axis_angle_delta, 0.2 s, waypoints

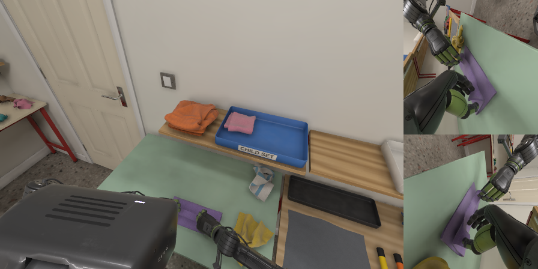R 406 -21 43, 64 2 -76, -3 100 0, 31, tips 15 24 124, 21 69 125, 4 70 125, -12 70 122, -27 72 109. L 404 168 41, 62 2 -79, -2 100 1, 26, tips 15 -26 125, 21 -68 125, 4 -67 125, -13 -68 121, -27 -70 109. Base. Camera 28 -136 923, 69 28 -67, 37 -93 0

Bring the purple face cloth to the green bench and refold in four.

right position: -0.7 -0.1 0.5; rotation: -0.09 1.00 0.03 0.4; gripper: 3.1; thumb: 0.0 0.0 0.0; index: 0.0 0.1 0.0; middle: 0.0 0.0 0.0; ring: 0.0 0.0 0.0; little: 0.0 0.0 0.0
left position: -0.7 0.1 0.4; rotation: -0.14 0.99 -0.01 0.4; gripper: 2.6; thumb: 0.0 0.1 0.0; index: 0.0 0.0 0.0; middle: 0.0 -0.1 0.0; ring: 0.0 -0.1 0.0; little: 0.0 0.0 0.0
base: 0.0 0.0 0.0
